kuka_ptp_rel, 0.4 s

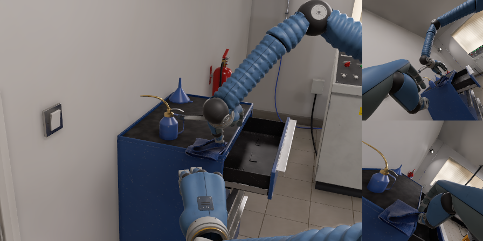R joints 119 0 29 84 103 94 -31, 702 -317 226, 0 -41 -91, 1 -91 41, 37, tips 27 64 196, 37 89 196, 7 164 199, -22 164 194. L joints 112 58 35 108 -122 40 24, 635 169 247, 32 -70 -64, -27 58 -77, 35, tips 26 -45 198, 37 -105 200, 7 -105 199, -22 -106 194. Torso joints 333. Camera 411 1042 840, 30 -88 -37, -94 -33 4

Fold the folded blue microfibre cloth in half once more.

R: PTP_REL {A1 2.71, A2 4.21, A3 0.28, A4 2.23, A5 -0.55, A6 -2.53, A7 -2.13}
R: GRIP(21.5)
L: GRIP(34.2)
